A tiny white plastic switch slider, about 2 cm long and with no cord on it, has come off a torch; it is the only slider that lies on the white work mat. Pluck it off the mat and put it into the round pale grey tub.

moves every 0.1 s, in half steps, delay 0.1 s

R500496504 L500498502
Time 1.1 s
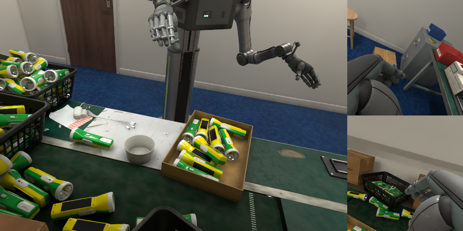C532 R505555455531585457477463410114t518487647i525624648m505625649r485625645l467623622e411508522 L701612542494549413402481496115t518513647i525376648m505376649r485375645l467377622e646620658

Rm500498500
Ri497500500m500477498r500488501l500497501
Ri495500500m500448482r500451492l502474508
R498498504i494500499m502437454r502431465l507437495
Rm503456450r503443437l509429461
Ri498502499m502482466r503475446l506456446
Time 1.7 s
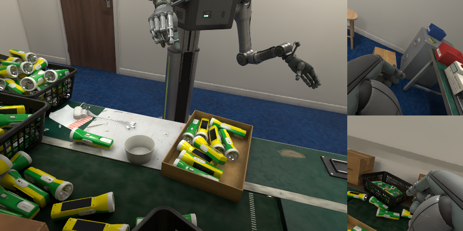C532 R505555455531585457477463410086t518487647i519621649m506560615r486560621l471572625e411508522 L701612541494549413402481496115t518513647i525376648m505376649r485375645l467377622e646620658

Rl501489459
Rm500499493l500501485
Ri499500500m500500494r500500498l500502493
R498510506t500503501i500496500
R496530508502498498500t500507501i500493500
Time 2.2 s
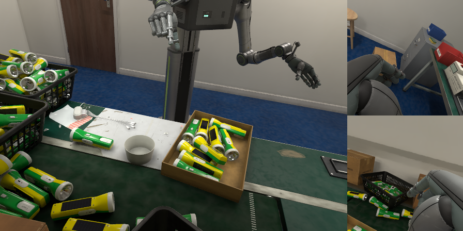C532 R505555455531585457477463410081t518487647i518621649m507552590r488548579l474546573e411507522 L701612542494549413402481496115t518513647i525376648m505376649r485375645l467377622e646620658

R494558514506498496500t500510501i500491500
R492584516508496494500t500511500i500491500
R490604520510496494500t500510500i500490500
R488620522512494492500t500510500i500489498
R488628524512494492500t500510500i500489492
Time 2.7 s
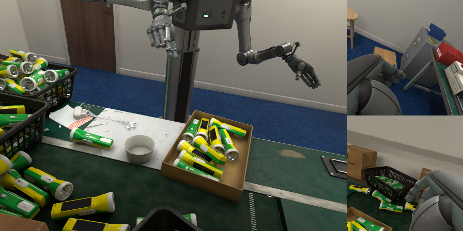C532 R504568457534586461478467408060t518501648i518606649m507552588r488548579l474547571e409525526 L701612542494549413402481496115t518513647i525376648m505376649r485375645l467377622e646620658

R488632522514494492500t500510495i500490486
R490634522514496492500t500510488i501491484
R490636520514496492500t500509484i500497492
R492636518512494492500i501497495
R492636516512494492500t501505491i501497497
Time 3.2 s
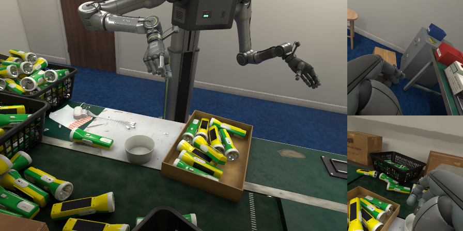C532 R502594461540587471480477405034t519518637i519589632m507552588r488548579l474547571e408556540 L701612542494549413402481496115t518513647i525376648m505376649r485375645l467377622e646620658

R494634514512494492500t500503499i500498500
R494636512514496492500t501508498i501494498m500500497r500500498l501500498
R496636508514496492500t500501498i500500499m500500501r501500500l501500500
R498636504514496492500t500501499i500497498m500500501r500501500
R502630500512494492500t500498499i499503501r500500501
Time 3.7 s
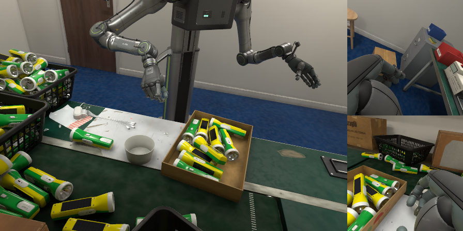C532 R501625464547586481483488402025t519526628i520585629m507552588r489548578l475547570e417584559 L701612542494549413402481496115t518513647i525376648m505376649r485375645l467377622e646620658

R504620496512494492500i500502501
R506604494512494492500
R506586492510496492500
R504566492508498494500
R504548492506498496500
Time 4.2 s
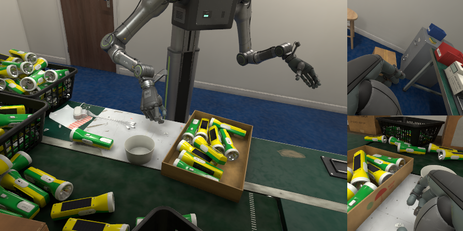C532 R503648463553585490487497401027t519525628i520587630m507552588r488548578l475547571e427596563 L701612542494549413402481496115t518513647i525376648m505376649r485375645l467377622e646620658

R504530494
hold
hold
hold
hold
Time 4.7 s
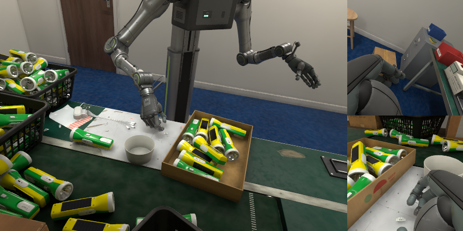C532 R503653462554584493487499401027t519524628i520587630m507552588r488548578l475547571e429598563 L701612542494549413402481496115t518513647i525376648m505376649r485375645l467377622e646620658

hold
hold
R500496504
hold
hold
R500496504
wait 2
Ri500499500
R502500500t500504500i500496500
R502504498t501507500i501493500
R504508496t501510500i501491500
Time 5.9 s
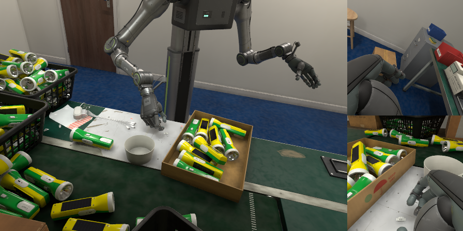C532 R503653462554584493487499401024t519527628i520584630m507552588r488548578l475547571e429598563 L701612542494549413402481496115t518513647i525376648m505376649r485375645l467377622e646620658

R506510496t501509500i500495500
R506510496i500495500
R506510496502500500500t499495499i500498499
R506510496t500498499i501494498m500500497r500500498l500500498
R506510496t500498500i500498500m500500501r499500500l500499500
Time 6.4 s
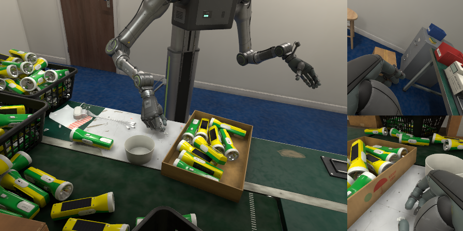C532 R504655461554584493487500401013t520533628i521576629m507552588r488548578l475547571e431600562 L701612542494549413402481496115t518513647i525376648m505376649r485375645l467377622e646620658

R506510496t501503501m500500501r500500501l500500501
R506512496t500501500r500500501
R506512496t501503499i501496499m500500499r500500499l500500499
R506510496t500501500i500499500m500501500r500501500l501500500
R504510494i500499500r500500501
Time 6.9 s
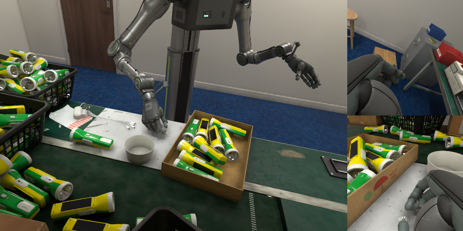C532 R505658460554584494488501401009t521536627i521573629m507551587r488548578l474546570e434602561 L701612542494549413402481496115t518513647i525376648m505376649r485375645l467377622e646620658

R504510494t500501500i500502500m500500501r500500501l500500501
R504510496i500501500m500500501
R504510498t500501500
R502512500
R500514502
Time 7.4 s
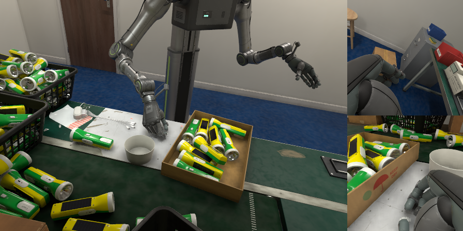C532 R506660459554584494488500401008t521537628i521574630m507552588r488548579l474546571e436603561 L701612542494549413402481496115t518513647i525376648m505376649r485375645l467377622e646620658

R500514502
R500514502
R500498502
hold
Rt499500501i499500501
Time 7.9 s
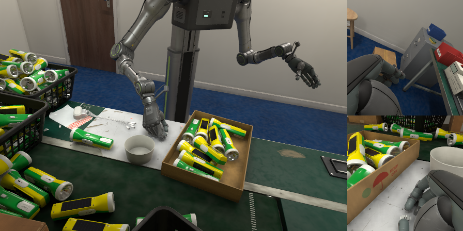C532 R506662459554584493488500401008t521537627i521574629m507552588r488548579l474546571e437604561 L701612542494549413402481496115t518513647i525376648m505376649r485375645l467377622e646620658

hold
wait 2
Rt500501500i500498500
Rt500504500i501495500
hold
Rt500504500i501495500
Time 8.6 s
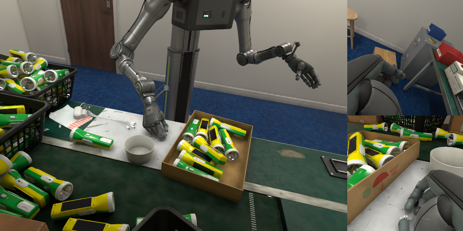C532 R506662459554584494487500401004t521540628i522571630m507552588r488548579l474546571e437604561 L701612542494549413402481496115t518513647i525376648m505376649r485375645l467377622e646620658

Ri500495500
R500498502t499502500i500495500
Rt499503500i500495500
Rt500504500i501495500
Rt500499500i500499500
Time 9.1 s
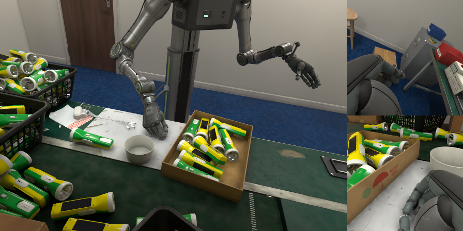C532 R506662459554584494487500401000t521543628i522565630m507552588r488548579l474546571e437604561 L701612542494549413402481496115t518513647i525376648m505376649r485375645l467377622e646620658

Rt500503498i501496497m500500499r500500499l501500499
Rt500507496i501493495m500500496r500500496l501500497
Rt500507497i501494496
Rt500506497i501495497m500500496r500500496l501501497
Rt500505497i501496497m500500496r500500497l501501497
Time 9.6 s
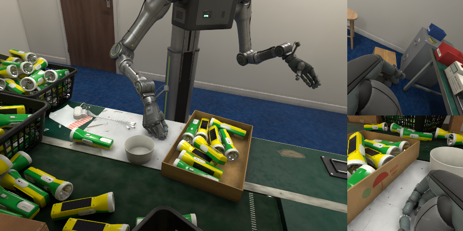C532 R506662459554584494487500401000t521543628i522565630m508552585r488548575l475547568e437604561 L701612542494549413402481496115t518513647i525376648m505376649r485375645l467377622e646620658

Rt500504498m500500496r500500497l501501497
Rm500500496r500500497l500500497
Rm500500496r500501497l500500497
hold
Rm500501497r500501498l500501498
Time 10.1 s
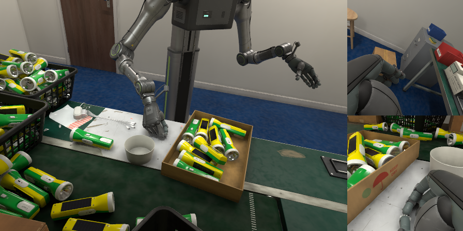C532 R506662459554584494487501401000t521543628i522565630m508552579r489548571l475548564e437604561 L701612542494549413402481496115t518513647i525376648m505376649r485375645l467377622e646620658

R500494502
R500486502500502498500r499501498
R498470500500506498500
R496454496498510498500
R490436488498514498500r500502499l500501499
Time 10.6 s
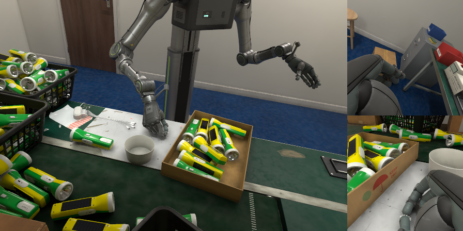C532 R506659458554584493486501401000t521543628i522565630m508553576r488549568l474549562e436603561 L701612542494549413402481496115t518513647i525376648m505376649r485375645l467377622e646620658

R484418474498518498500
R471412452498522498500
R461416430498526496500t501505497i501495497m500500499
R449430413498528496500t501506497i501494497r500500499
R443444403498528496500t501507496i501493496
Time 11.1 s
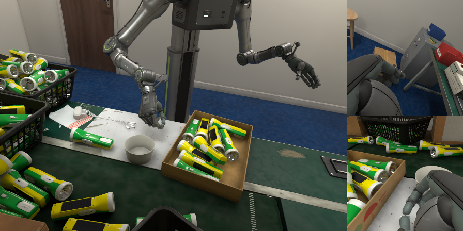C532 R500643448554582483470500405000t521543628i522565630m508553575r488551567l474550561e428594552 L701612542494549413402481496115t518513647i525376648m505376649r485375645l467377622e646620658

R439462395498530496500t500506497i501494497m500501499l500500499
R435476391498530496500t501507497i502493496
R437490395496530496500t501508496i502492495
R443502403496530496500t501509496i501491495
R453510421496528498500i501491495
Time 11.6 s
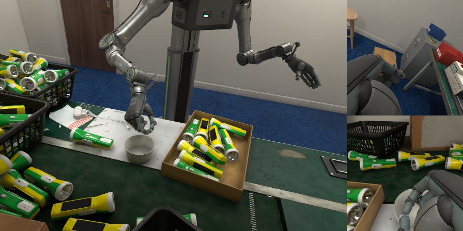C532 R487639426552580472452501412000t521543628i522565630m508554574r488551567l474550560e430588540 L701612541494549413402481496115t518513647i525376648m505376649r485375645l467377622e646620658

R465512440498524498500t501510495
R478510462498518500500
R488506482
hold
Rt500507497i501493497
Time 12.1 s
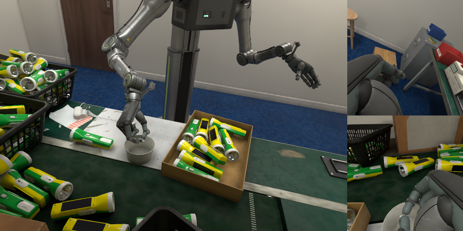C532 R482641417549580465442500418000t521543628i523565630m508554574r488551567l474550560e434590535 L701612542494549413402481496115t518513647i525376648m505376649r485375645l467377622e646620658

Rt500504498i500495498
Rm500500501
R502500502500500502500l501500501
R502510500506502514500
R502520498514504528500
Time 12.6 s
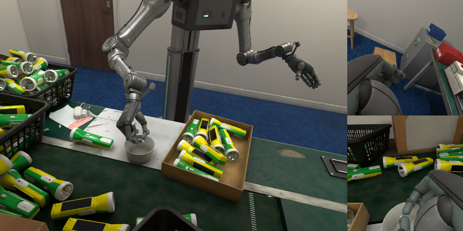C532 R482641417548581466442499419000t521543628i522565631m508554575r488551567l474550561e435590535 L701612542494549413402481496115t518513647i525376648m505376649r485375645l467377622e646620658

R504532496518506540500
R504538498521506546500t501505498i501495497
R506540500521504548500t500506497i501494496
R504538502521504548500t501507497i502493496
R506530502518502542500t501508496i502492495
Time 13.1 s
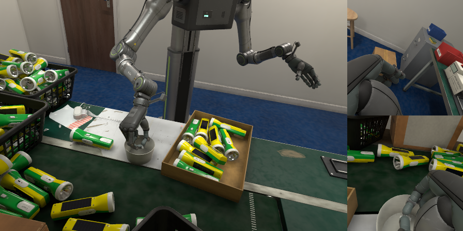C532 R482650417521595476440493420000t521543628i522564630m508554575r488551567l474550561e448596529 L701612541494549413402481496115t518513647i525376648m505376649r485375645l467377622e646620658

R504524502516502534500t501509496
R504512502510502522500t501510495i501491494
Rt501508496i501492495m500500499l500500499
R500500502t500505498i500495497
hold
